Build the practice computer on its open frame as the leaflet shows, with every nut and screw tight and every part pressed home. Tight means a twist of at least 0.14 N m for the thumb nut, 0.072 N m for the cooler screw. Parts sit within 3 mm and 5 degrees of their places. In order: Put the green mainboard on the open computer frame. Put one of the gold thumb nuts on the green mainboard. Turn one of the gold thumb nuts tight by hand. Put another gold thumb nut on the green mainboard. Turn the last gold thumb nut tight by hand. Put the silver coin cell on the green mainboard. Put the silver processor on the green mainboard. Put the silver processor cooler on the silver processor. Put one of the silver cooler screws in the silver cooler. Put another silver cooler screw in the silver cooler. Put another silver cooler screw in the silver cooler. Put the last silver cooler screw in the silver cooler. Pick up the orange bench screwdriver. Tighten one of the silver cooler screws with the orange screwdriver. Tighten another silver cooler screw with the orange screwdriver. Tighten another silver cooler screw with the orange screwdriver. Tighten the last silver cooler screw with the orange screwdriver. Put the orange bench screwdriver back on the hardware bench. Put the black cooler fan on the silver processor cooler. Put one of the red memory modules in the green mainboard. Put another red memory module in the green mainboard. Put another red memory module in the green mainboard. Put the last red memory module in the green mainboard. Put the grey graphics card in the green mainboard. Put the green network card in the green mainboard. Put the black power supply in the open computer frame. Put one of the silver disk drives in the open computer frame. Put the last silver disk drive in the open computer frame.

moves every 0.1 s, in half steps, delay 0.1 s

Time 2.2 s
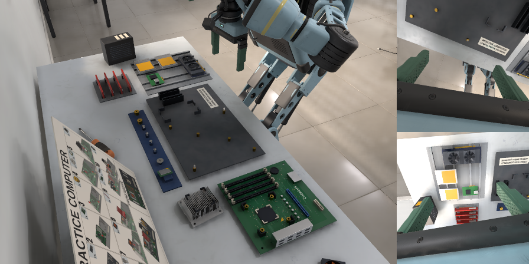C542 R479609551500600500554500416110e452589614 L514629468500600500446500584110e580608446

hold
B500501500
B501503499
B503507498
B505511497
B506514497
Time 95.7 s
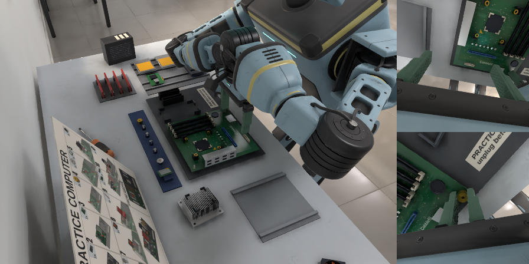C542 R514678474499600501530499595016e476654533 L516645421500600500460500591102e553607355

hold
R500500500500500500514
R500500500500500500511
hold
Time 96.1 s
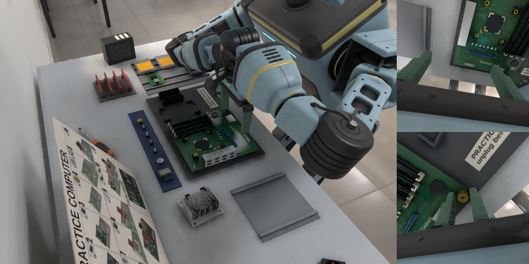C542 R514678474499600501530499595027e476654533 L516645421500600500460500592102e553607355

hold
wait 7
R500500500500488500500
R500500500500464500500
R500500500500446500500
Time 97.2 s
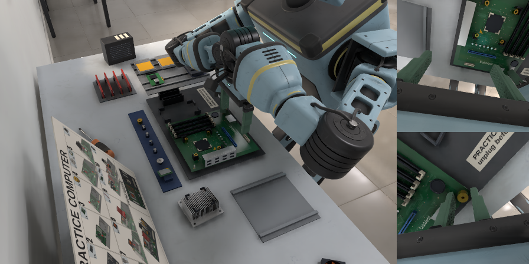C542 R514678474499600501518499598027e476653533 L516645421500600500460500591102e553607355

R500500500500440500500
R500500500500438500500
R500500500500438500500
R500500500500440500500
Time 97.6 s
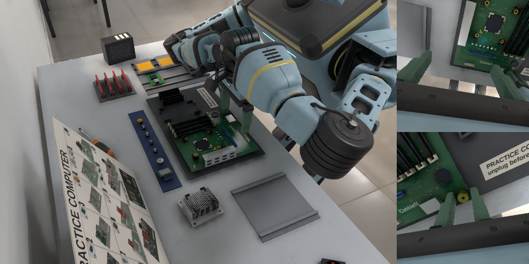C542 R514678474499600500472499596027e474650534 L516645421500600500460500591102e553607355

R498500501500440500500
R500500500500440500500
R500500500500440500500
R500500500500440500500
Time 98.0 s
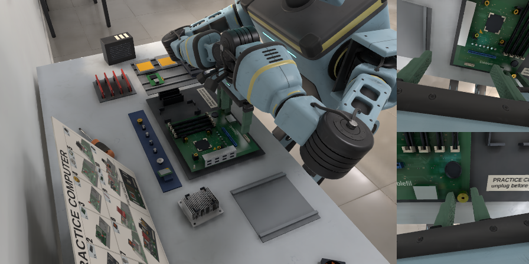C542 R514678474499600500432499574027e473648534 L516645421500600500460500591102e553607355

R500500500500438500500
R500500500502440499500
R500500500502440499500
R499500498500438500500
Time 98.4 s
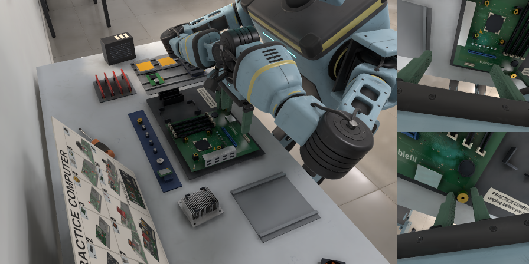C542 R514678474499600500406499535027e472645535 L516645421500600500460500591102e553607355

R499500498500438500500
R500500500500440500500
R500500500500440500500
R500500500500440500500
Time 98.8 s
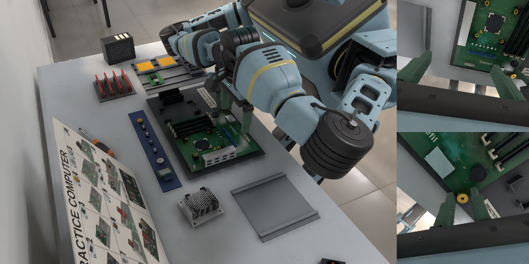C542 R514678474499600500401499489027e471642535 L516645421500600500460500592102e553607355

R501500502500440500500
R501500502500438500500
R500498500500438500500
R500498500500440500500
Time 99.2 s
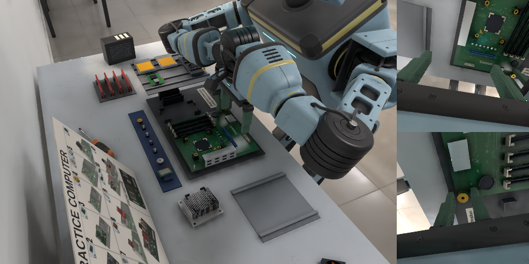C542 R514678474499600499416499445027e470640535 L516645421500600500460500592102e553607355

R500500500500440500500
R500502500502440499500
R500500500502440499500
R500500500500438500500
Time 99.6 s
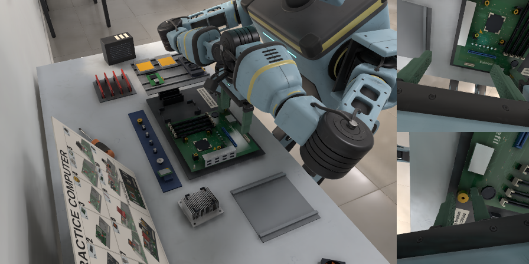C542 R514678474500600500449500414027e469638535 L516645421500600500460500591102e553607355

R498500501500450500500
R500500500500476500500
hold
hold
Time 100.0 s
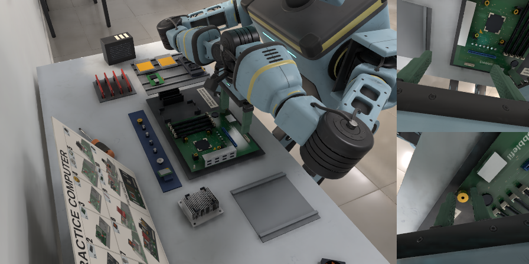C542 R514678474500600499470499405027e469637536 L516645421500600500460500591102e553607355

R500500500500500500500
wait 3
R500500500500500500495
hold
R500500500500500500495
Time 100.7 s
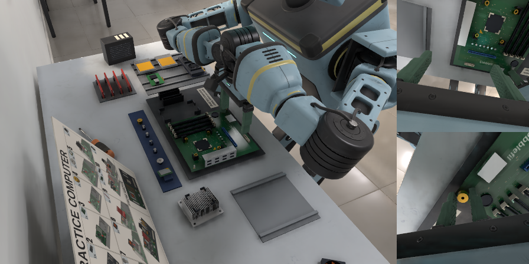C542 R514678474500600499470499405022e469637536 L516645421500600500460500592102e553607355

hold
R500500500500500500495
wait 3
R499500498500500500495
hold
R499500498500500500504
R500500500
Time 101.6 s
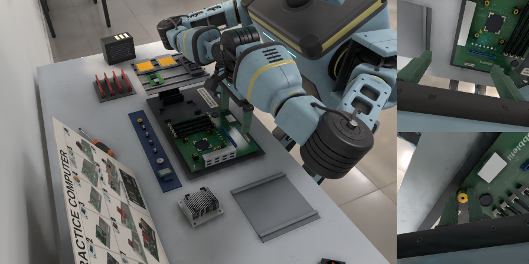C542 R514678474500600500470499405016e469637536 L516645421500600500460500591102e553607355

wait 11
R500500500500514500500
R500500500500542500500
R500500500500562500500
R500500500500568500500
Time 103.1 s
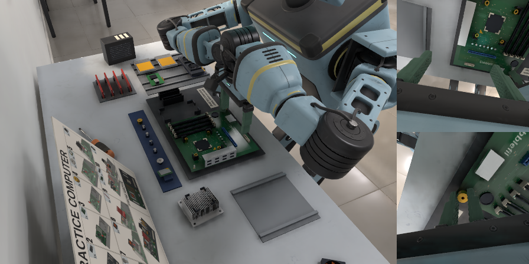C542 R514678474500600500451499413016e470639535 L516645421500600500460500592102e553607355

R500500500500570500500
R500500500498570501500
R500500500498570501500
R500500500500570500500
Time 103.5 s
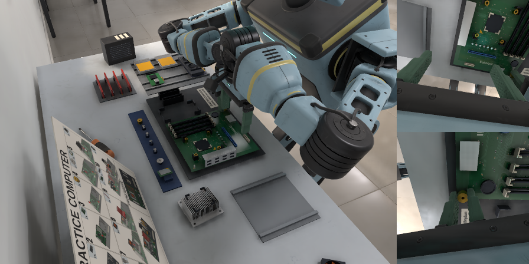C542 R514678474499600499414499450016e471642535 L516645421500600500460500592102e553607355

R500500500500570500500
R500500500500556500500
R500500500500528500500
hold
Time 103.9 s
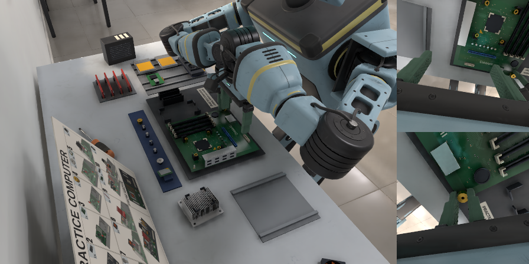C542 R514678474499600500400499493016e471644535 L516645421500600500460500592102e553607355

hold
R500500500500500500515e504510502
R500500500500500500511
hold
